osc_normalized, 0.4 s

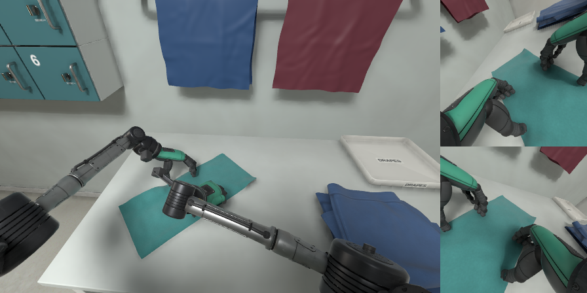R 499 100 19, 15 13 -98, 81 -58 4, 71, tips 15 4 124, 21 90 126, 4 90 125, -12 91 122, -27 91 109. L 603 200 18, -15 -16 -98, -57 82 -5, 72, tips 15 -3 124, 21 -90 126, 4 -90 125, -12 -91 122, -27 -92 108. Base. Head 6 31. Camera 135 9 531, 79 8 -61, 10 -100 -1

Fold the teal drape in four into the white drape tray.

[0.007, 0.001, -0.023, 0.000, 0.000, 0.000, -0.49, 0.000, 0.000, 0.000, 0.000, 0.000, 0.000, 0.000, 0.000, 0.000, 0.000, 0.000, 0.000, 0.000, 0.000, 0.000, -0.006, -0.007, -0.023, 0.000, 0.000, 0.000, -0.50, 0.000, 0.000, 0.000, 0.000, 0.000, 0.000, 0.000, 0.000, 0.000, 0.000, 0.000, 0.000, 0.000, 0.000, 0.000, 0.000, 0.000, 0.000, 0.000, 0.000]
